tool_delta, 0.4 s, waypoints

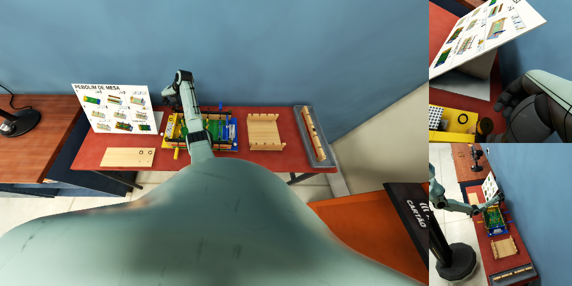R -266 697 641, 0 100 0, -89 0 45, 40, tips 19 26 149, 31 85 150, 8 86 150, -13 48 80. Base. Head 10 62. Camera 807, 0 88 47, 100 0 0

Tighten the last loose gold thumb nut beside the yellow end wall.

R520487502500500500493t500505500i500495500m500494500r500500499 B500500500 E500500
